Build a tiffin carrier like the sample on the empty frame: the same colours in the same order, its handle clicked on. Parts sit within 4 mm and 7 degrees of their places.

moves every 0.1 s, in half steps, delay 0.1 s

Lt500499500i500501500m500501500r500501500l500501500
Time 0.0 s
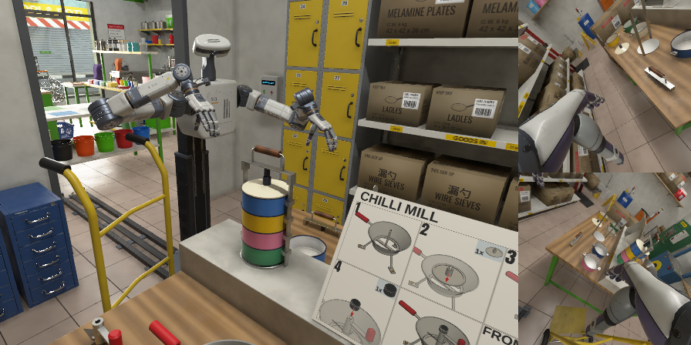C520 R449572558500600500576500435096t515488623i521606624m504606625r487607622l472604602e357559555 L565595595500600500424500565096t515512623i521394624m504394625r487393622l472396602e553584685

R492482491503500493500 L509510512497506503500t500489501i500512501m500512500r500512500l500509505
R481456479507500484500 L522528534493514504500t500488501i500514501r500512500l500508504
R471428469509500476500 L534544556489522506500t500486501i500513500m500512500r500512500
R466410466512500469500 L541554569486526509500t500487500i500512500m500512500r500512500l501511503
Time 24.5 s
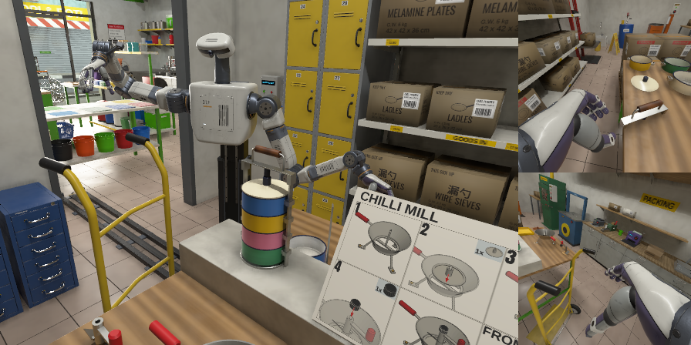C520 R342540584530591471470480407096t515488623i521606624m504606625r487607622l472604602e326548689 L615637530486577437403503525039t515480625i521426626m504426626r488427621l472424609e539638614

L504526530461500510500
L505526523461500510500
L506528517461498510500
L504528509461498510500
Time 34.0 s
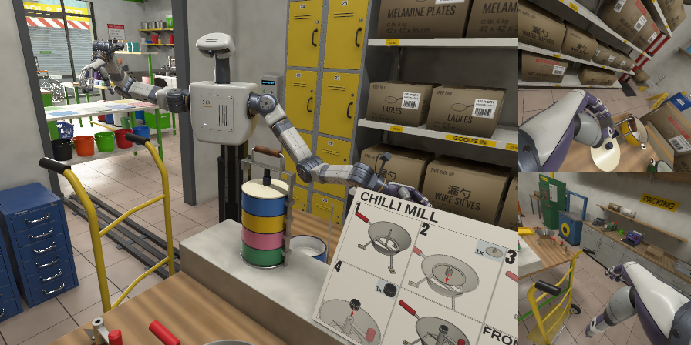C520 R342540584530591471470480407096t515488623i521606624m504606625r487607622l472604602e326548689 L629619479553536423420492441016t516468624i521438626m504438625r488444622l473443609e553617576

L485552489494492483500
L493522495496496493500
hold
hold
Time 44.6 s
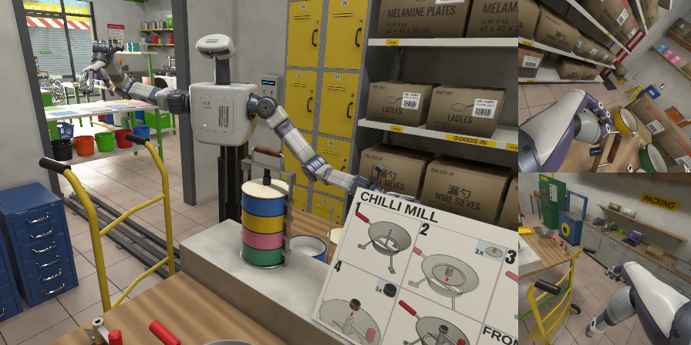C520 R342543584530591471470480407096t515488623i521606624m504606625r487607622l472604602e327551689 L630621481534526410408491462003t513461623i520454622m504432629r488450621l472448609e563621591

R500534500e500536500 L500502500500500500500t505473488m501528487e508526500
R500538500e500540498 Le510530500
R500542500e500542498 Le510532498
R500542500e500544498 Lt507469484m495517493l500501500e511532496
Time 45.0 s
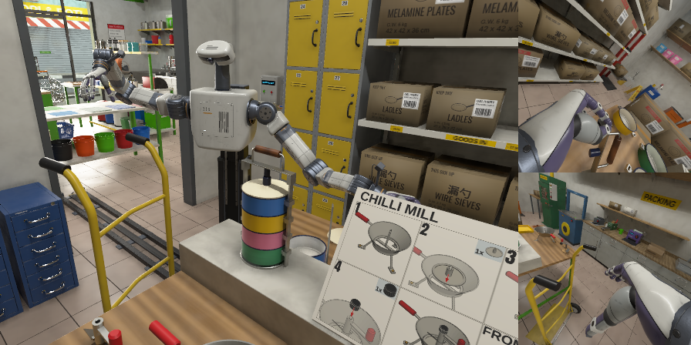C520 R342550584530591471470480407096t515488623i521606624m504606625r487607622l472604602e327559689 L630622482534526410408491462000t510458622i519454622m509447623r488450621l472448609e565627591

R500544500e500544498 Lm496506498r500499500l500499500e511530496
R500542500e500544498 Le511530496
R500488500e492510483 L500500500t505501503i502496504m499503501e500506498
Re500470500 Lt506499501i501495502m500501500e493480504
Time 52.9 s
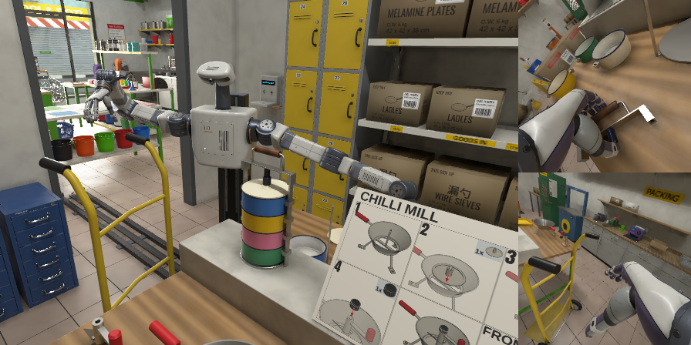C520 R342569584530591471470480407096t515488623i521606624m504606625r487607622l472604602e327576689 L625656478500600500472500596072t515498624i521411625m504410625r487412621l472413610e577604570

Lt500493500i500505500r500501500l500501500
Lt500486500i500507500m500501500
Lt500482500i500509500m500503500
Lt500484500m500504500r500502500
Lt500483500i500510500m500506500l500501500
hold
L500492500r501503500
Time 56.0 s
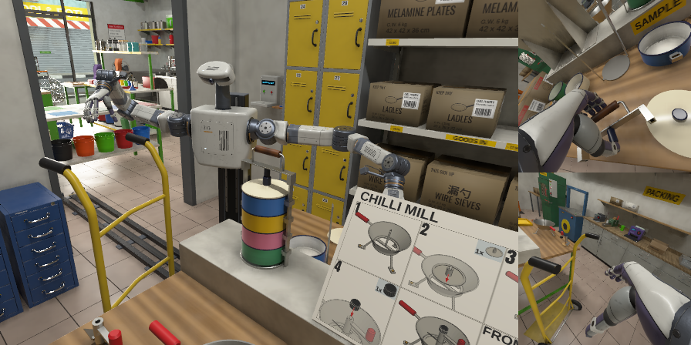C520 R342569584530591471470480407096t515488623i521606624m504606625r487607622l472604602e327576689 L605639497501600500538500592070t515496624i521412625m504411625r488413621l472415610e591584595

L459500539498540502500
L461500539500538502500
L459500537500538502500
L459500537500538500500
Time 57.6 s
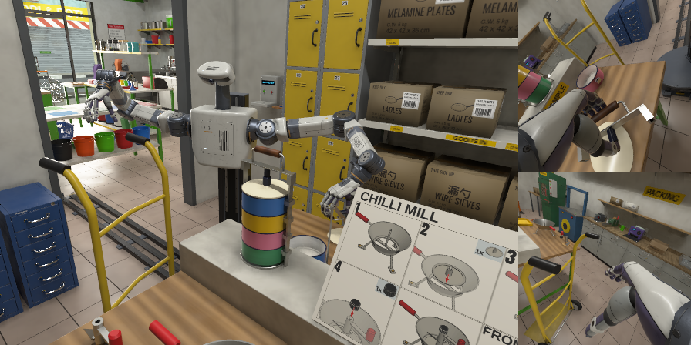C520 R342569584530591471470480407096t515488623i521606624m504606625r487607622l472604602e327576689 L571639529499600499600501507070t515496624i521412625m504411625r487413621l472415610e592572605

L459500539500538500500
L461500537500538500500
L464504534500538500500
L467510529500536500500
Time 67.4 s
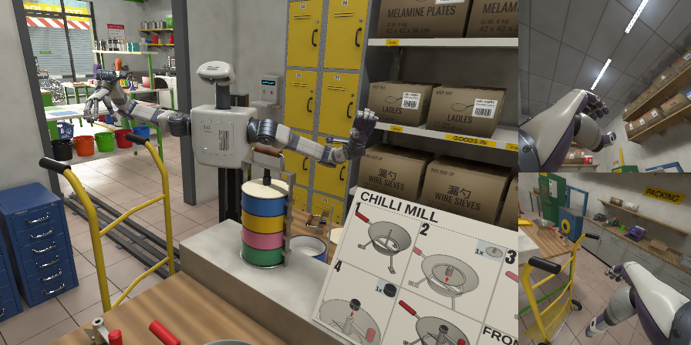C520 R342569584530591471470480407096t515488623i521606624m504606625r487607622l472604602e327577689 L585560525474485405481598490037t515479624i521427625m504427625r488426622l472424609e584622644

L522580575501502496500e453536569
L517586570503502495500e450534564
L512588567503502495500e449534556
L512590567501502496500e448528552
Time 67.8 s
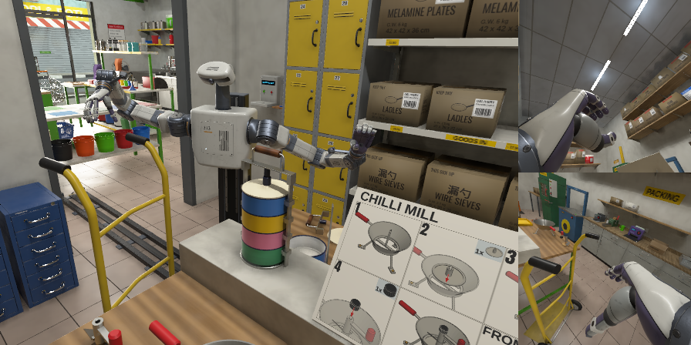C520 R342569584530591471470480407096t515488623i521606624m504606625r487607622l472604602e327577689 L589576540474487404484598491037t515479624i521427625m504427625r488426622l472424609e573630658

L512590567501502496500e446530546
L512590567503502493500e452520543
L512588565e457516538
L512590565503500495500e453522528
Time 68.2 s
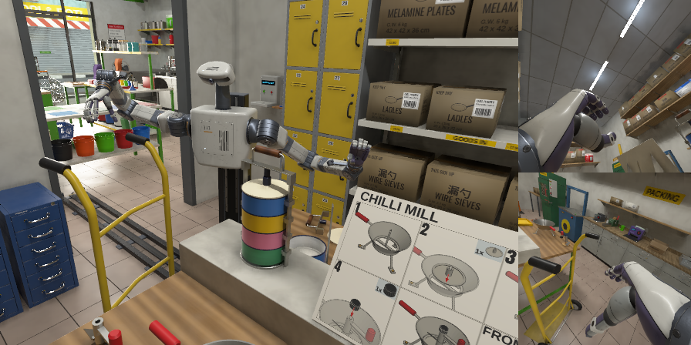C520 R342569584530591471470480407096t515488623i521606624m504606625r487607622l472604602e327577689 L592595554473489404487599492037t515479624i521427625m504427625r488426622l472424609e563635667

L509590561501500494500e456524522
L502596555503502493500e463518516
L491602545503502493500e468516513
L478600529503502493500
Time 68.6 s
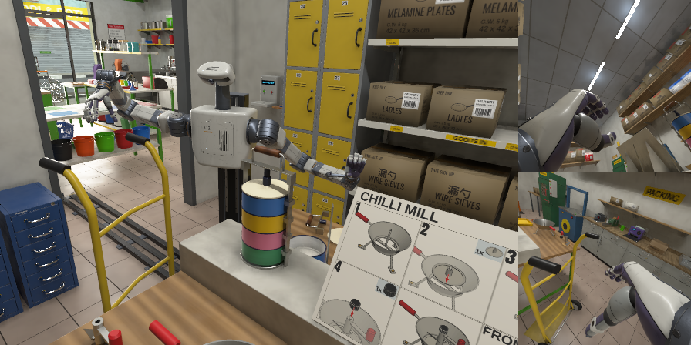C520 R342569584530591471470480407096t515488623i521606624m504606625r487607622l472604602e327577689 L593614567473491404491599493037t515479624i521427625m504427625r488426622l472424609e554640671

L464602514504500491500
L454600497504500489500
L448598489504502489500
L448596485504502491500
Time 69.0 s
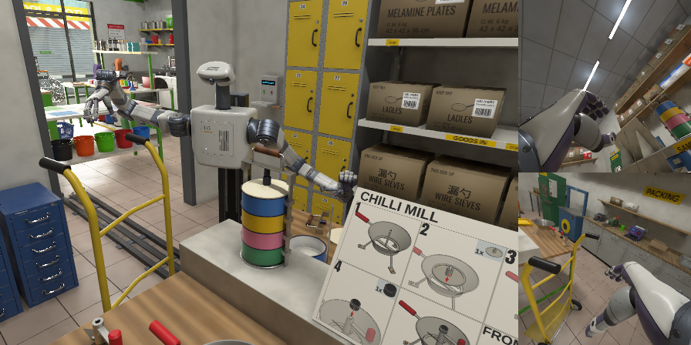C520 R342569584530591471470480407096t515488623i521606624m504606625r487607622l472604602e326577689 L587633569472494404496600495037t515479624i521427625m504427625r488426622l472424609e549644670

L448592485504500491500e484522485
L452582486504500491500
L461568488502502491500
L476544493
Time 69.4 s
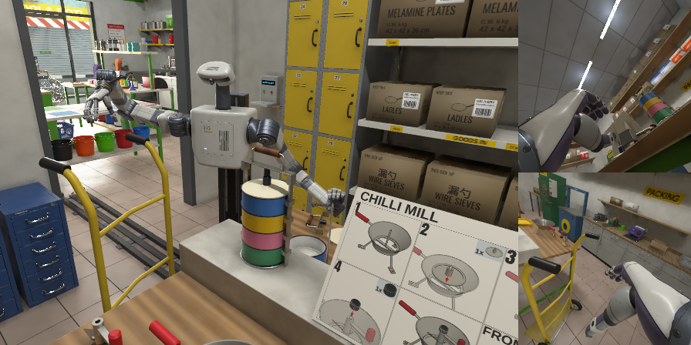C520 R342569584530591471470480407096t515488623i521606624m504606625r487607622l472604602e326577689 L575654566472499404504600497037t515479624i521427625m504427625r488426622l472424609e544650666

L489518496502500498500
hold
L500500500
hold
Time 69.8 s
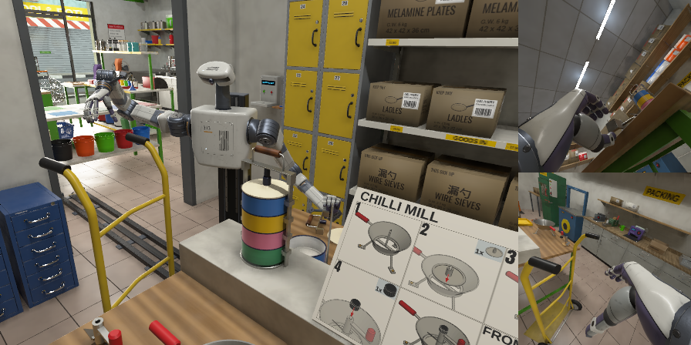C520 R342569584530591471470480407096t515488623i521606624m504606625r487607622l472604602e327577689 L573658565472499404505600498037t515479624i521427625m504427625r488426622l472424609e544651666

L499500496
L497500484
L492500473
L491500465
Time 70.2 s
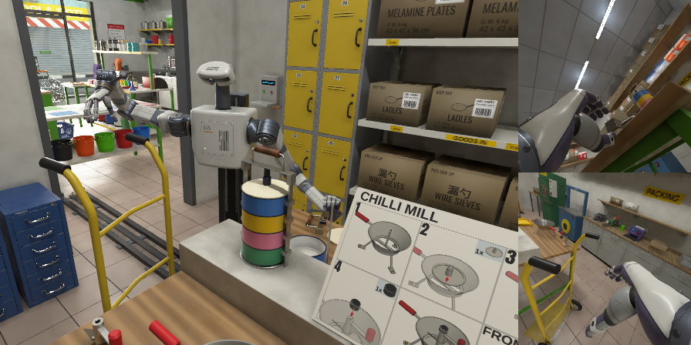C520 R342569584530591471470480407096t515488623i521606624m504606625r487607622l472604602e327577689 L572658562472499404505600498037t515479624i521427625m504427625r488426622l472424609e544652664

L491500467
L494500481
hold
L500500500
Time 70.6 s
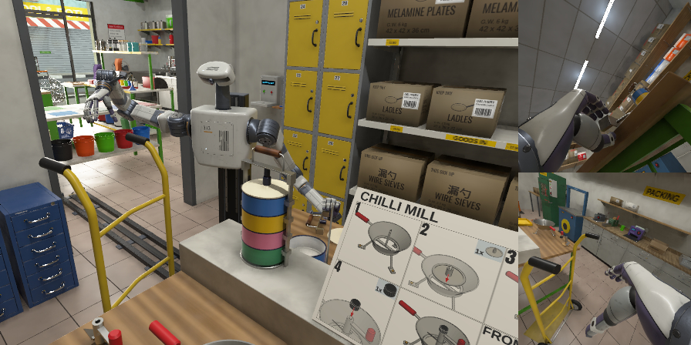C520 R342569584530591471470480407096t515488623i521606624m504606625r487607622l472604602e327577689 L571658558472499404505600498037t515479624i521427625m504427625r488426622l472424609e544653662

hold
Lt500498500i500501500r500501500l500501500
Lt500495500i500505500m500504500r500505500l500505500
Lt500495500
Lt500495500i500505500m500504500r500505500l500505500
Lt500496500i500505500m500504500r500505500l500505500
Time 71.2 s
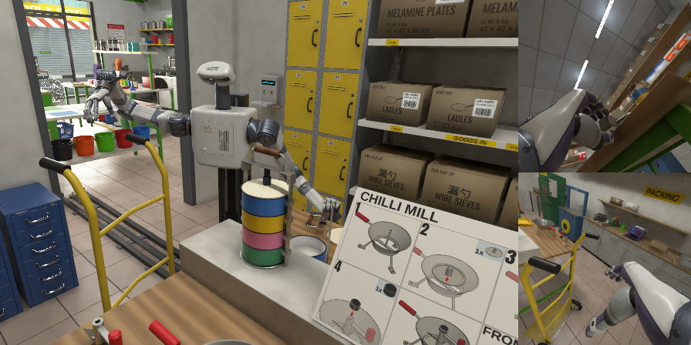C520 R342569584530591471470480407096t515488623i521606624m504606625r487607622l472604602e327577689 L571658558472499404505600498028t515474624i521432625m504431625r488431622l472429609e544653662

Lt500496500i500505500m500504500r500505500l500505500
Lt500496500i500505500m500504500r500505500l500505500
Lt500496500i501500500m500504500r500505500l500505500
Lt500496500i500499500m500504500r500505500l500505500
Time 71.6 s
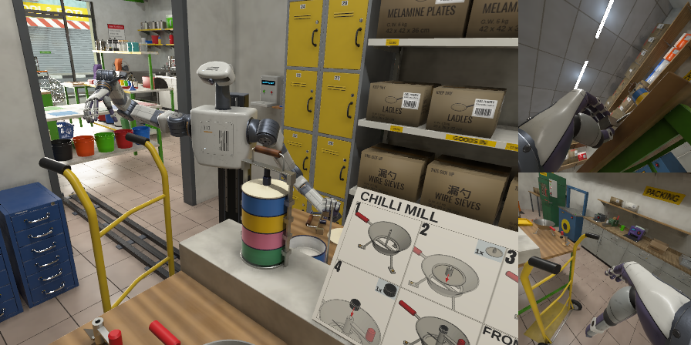C520 R342569584530591471470480407096t515488623i521606624m504606625r487607622l472604602e327577689 L571658558472499404505600498020t515470625i521435626m504435625r488437622l472436609e544653662

Lt500493498i500505499m500501500
L500500500t502480493i499513497m500504498
Lt503469486i499519494m500508496
Lt504468485i499519493m500510496
Lt504468485i499521492m500511496r500502500l500502500
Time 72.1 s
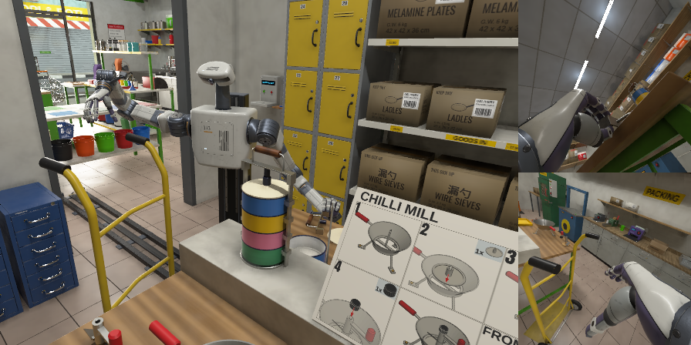C520 R342569584530591471470480407096t515488623i521606624m504606625r487607622l472604602e327577689 L571658558472499404505600498016t515466624i521436626m504435625r488441622l472439609e544653662

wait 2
L500498500
L500490500
L500480500
L500474502
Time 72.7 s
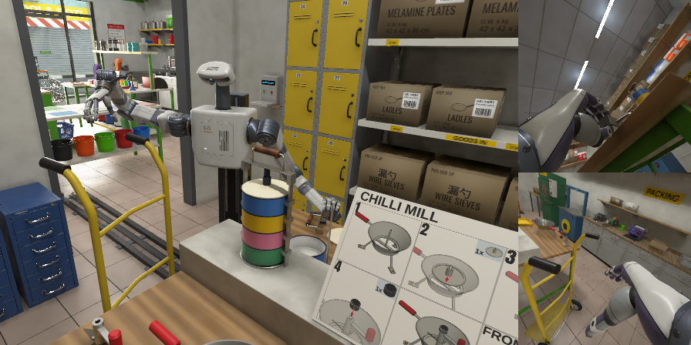C520 R342569584530591471470480407096t515488623i521606624m504606625r487607622l472604602e327577689 L571657558472499404505600498016t515466624i521436626m503435625r488442622l472441609e545652663

L500470502
L500470500t504470486m501513495
L500472500
L500472500
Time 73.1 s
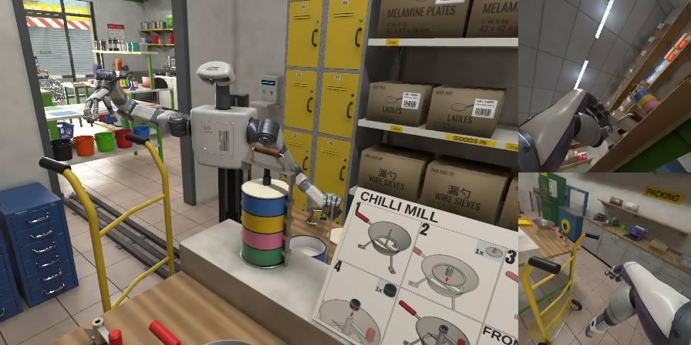C520 R342569584530591471470480407096t515488623i521606624m504606625r487607622l472604602e327577689 L571651558472500404505600498016t515466624i521436626m504435626r488442622l472441609e545650665

L500474500
L498482500
hold
L500500500498500500500
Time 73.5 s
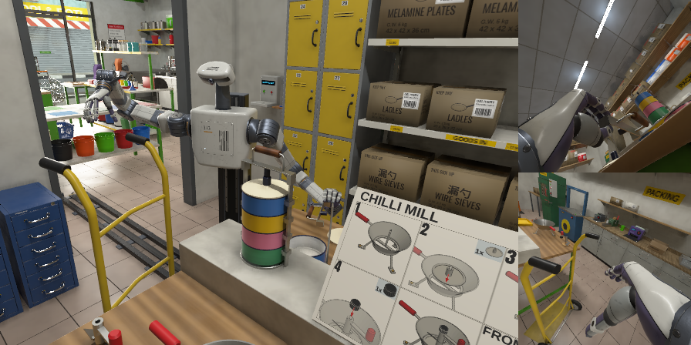C520 R342569584530591471470480407096t515488623i521606624m504606625r487607622l472604602e327577689 L571647558472500404505600498016t515466624i521436626m504435626r488442622l472441609e545649666

hold
L500500500
L501492496502498502500
L506480489505496503500
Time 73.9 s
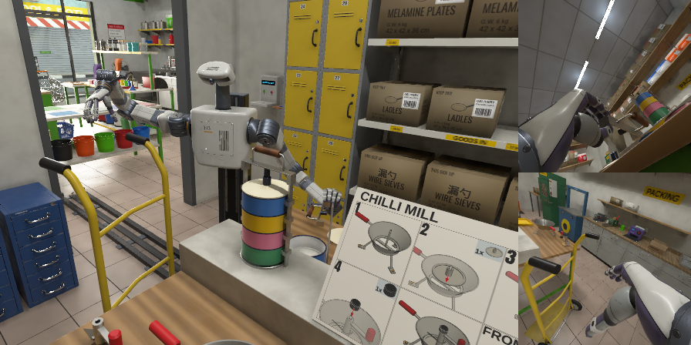C520 R342569584530591471470480407096t515488623i521606624m504606625r487607622l472604602e327577689 L571647558472499404505600498016t515466624i521436626m504435626r488442622l472441609e545649666

L510468479508492507500
L511462473510490508500
L512456469512488510500
L514452468514488509500
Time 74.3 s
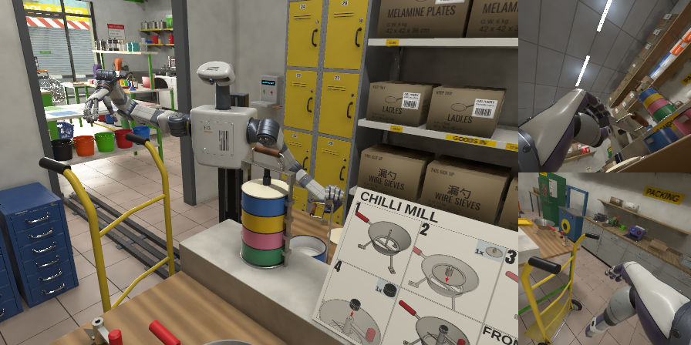C520 R342569584530591471470480407096t515488623i521606624m504606625r487607622l472604602e327577689 L573640553477505403501600505016t515466624i521436626m504435626r488442622l472441609e546647668

L515448466515486511500
L515448464515486511500
L515448464515486511500
L515448464514486509500
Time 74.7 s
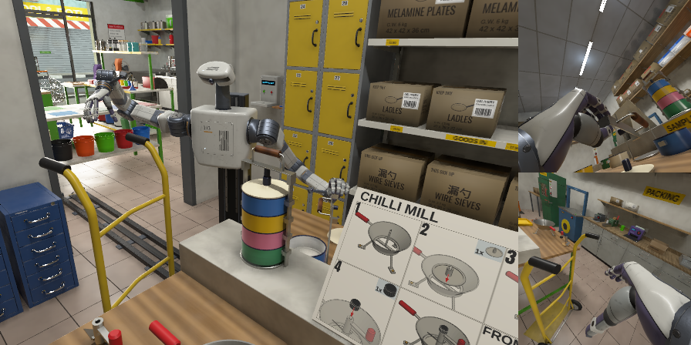C520 R342569584530591471470480407096t515488623i521606624m504606625r487607622l472604602e327577689 L576632547484513402494599514016t515466624i521436626m504435626r488442622l472441609e549645669

L517450464512484510500
L518452461513486512500
L518458461515486511500
L520462459514486509500t504471487i499522492m501514494
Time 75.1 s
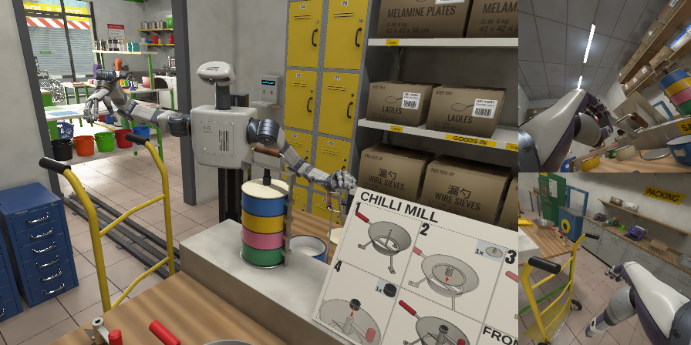C520 R342569584530591471470480407096t515488623i521606624m504606625r487607622l472604602e327577689 L580621538493524403484596524016t515466624i521436626m504435626r488442622l472441609e556642666

L523466456514484509500
L525468454512484508500
L526470451512482508500
L528474449512482508500
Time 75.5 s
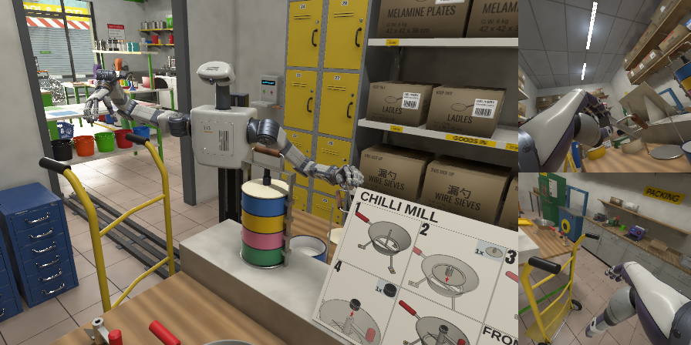C520 R342569584530591471470480407096t515488623i521606624m504606625r487607622l472604602e327577689 L584615530501532405476592531016t515466624i522436626m505435626r488442622l472441609e562641660

L530480449511482506500
L533484446511482506500
L533486446512482508500
L535486443512482508500e536490431
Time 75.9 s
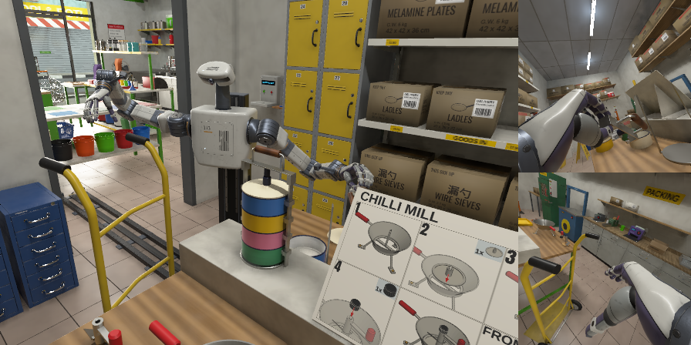C520 R342569584530591471470480407096t515488623i521606624m504606625r487607622l472604602e327577689 L592611518512542410466587536016t515466624i522436626m505435626r488442622l472441609e570642645

L533488444511482506500e534484431
L535486443513482505500e534482427
L535486443514482507500e529482426
L535488443512482508500t505471487m500514493e529476426
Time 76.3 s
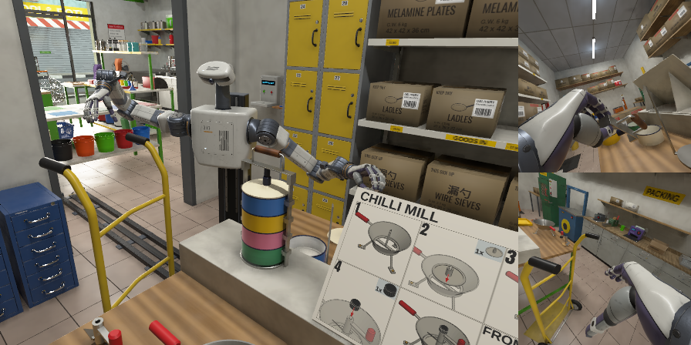C520 R342569584530591471470480407096t515488623i521606624m504606625r487607622l472604602e327577689 L599609506520551416457581540016t515466624i522436626m505435626r488442622l472441609e578638630

L533488444511482506500e528470429
L535488443511482506500
L535488443512484508500
L535492445512484508500
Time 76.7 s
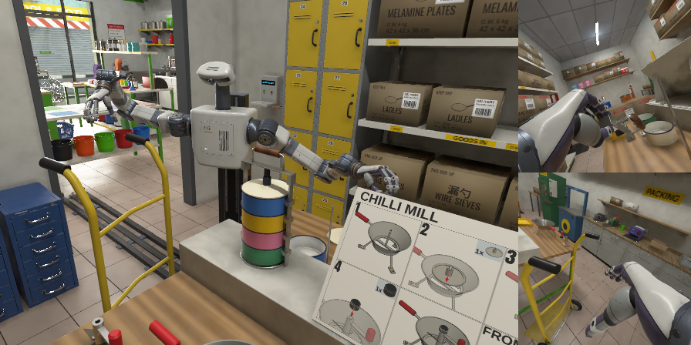C520 R342569584530591471470480407096t515488623i521606624m504606625r487607622l472604602e326577689 L607607495527559424448575541016t516467624i522437626m504436625r488442622l472441609e583631615

L538494447514482507500
L539498451513482505500
L541502454507482505500e514448450
L544508458494484501500e505466458
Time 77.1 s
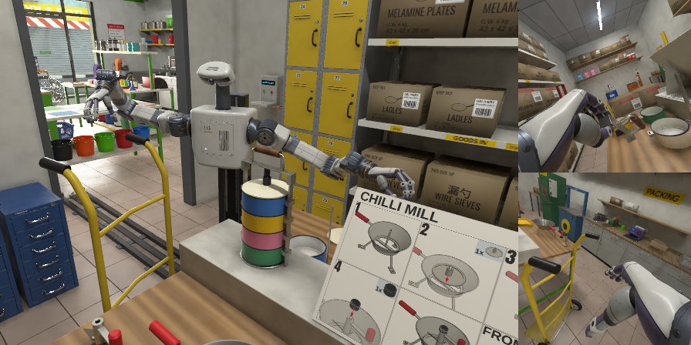C520 R342569584530591471470480407096t515488623i521606624m504606625r487607622l472604602e326577689 L615606484533567434440569541016t516467624i522437626m504436625r488442622l472441609e587620603

L547512459485486499500e496488462
L547518461483486497500
L547520463483486496500
L548524465481484496500
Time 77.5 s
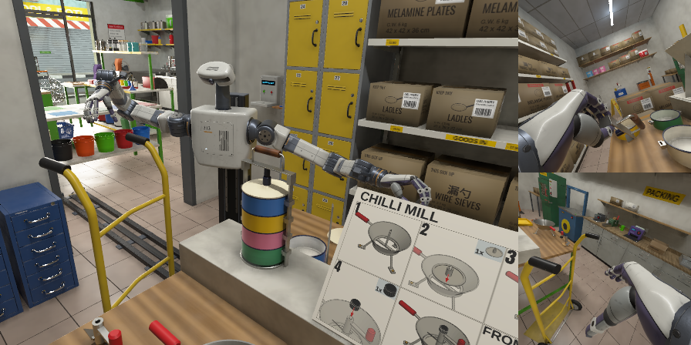C520 R342569584530591471470480407096t515488623i521606624m504606625r487607622l472604602e326577689 L625609476540562432436572528016t516467624i522437626m504436625r488442622l472441609e585619595

L550526465481484498500
L550528465481486498500t504470487i498522491m500512495
L548528467483486496500
L547528470483486496500
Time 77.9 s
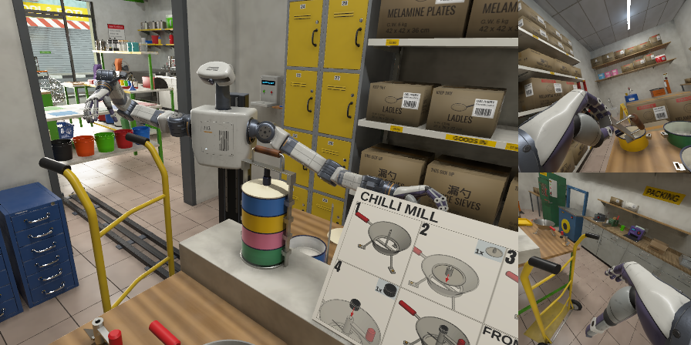C520 R342569584530591471470480407096t515488623i521606624m504606625r487607622l472604602e326577689 L636614468548552430436576512016t516467624i522437626m504436625r488442622l472441609e576625583

L543524472485488497500
L536522476487490499500
L530518479487490499500
L525516482489492498500
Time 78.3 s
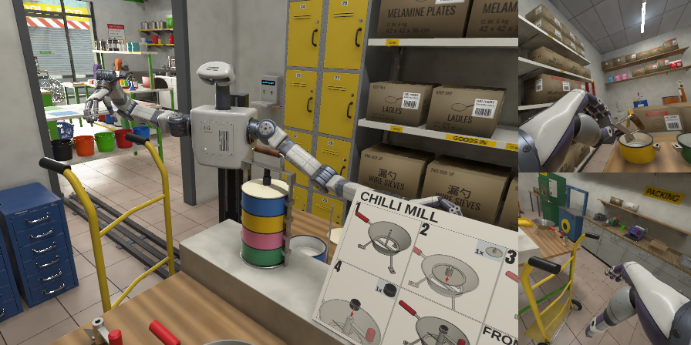C520 R342569584530591471470480407096t515488623i521606624m504606625r487607622l472604602e326577689 L645619462555544429436577499016t516467624i522437626m504436625r488442622l472441609e568624570

L518510488493494497500
hold
hold
L500498502
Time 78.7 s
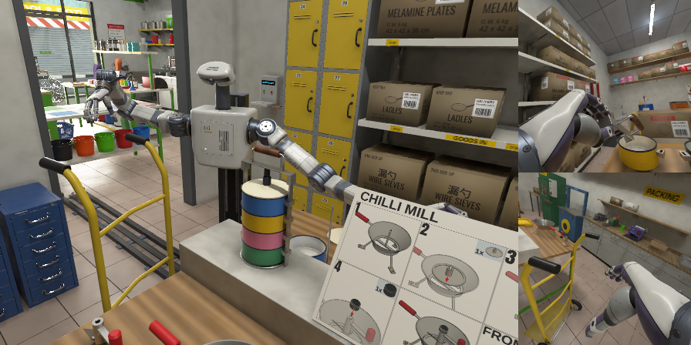C520 R342569584530591471470480407096t515488623i521606624m504606625r487607622l472604602e326577689 L648621460558541429437578494016t516467624i522437626m504436625r488442622l472441609e566621565

hold
L500498498498500500500
L499500488497502503500
L500506480497504505500
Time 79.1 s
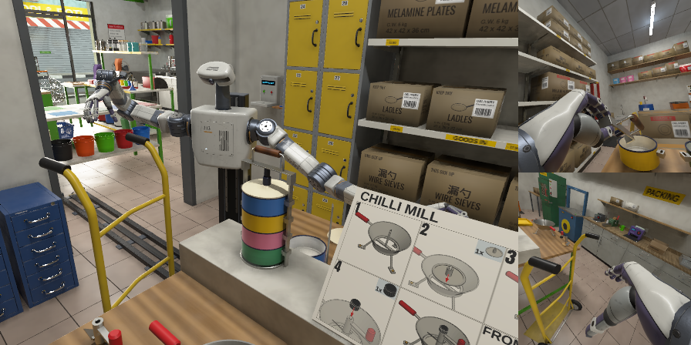C520 R342569584530591471470480407096t515488623i521606624m504606625r487607622l472604602e326577689 L648621460557541429437577493016t516467624i522437626m504436625r488442622l472441609e565619564

L500514482497504505500
L499522488
L499526496
L498528498
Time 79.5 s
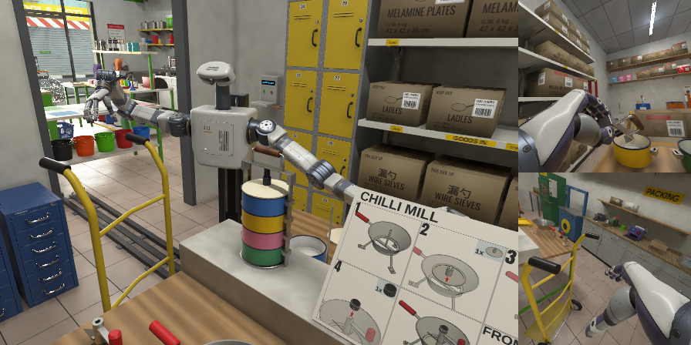C520 R342569584530591471470480407096t515488623i521606624m504606625r487607622l472604602e326577689 L648624456555541427435575494016t516467624i522437626m504436625r488442622l472441609e562614559

L490522502500500502500
L486508509
L485500517
L488496521e508548537
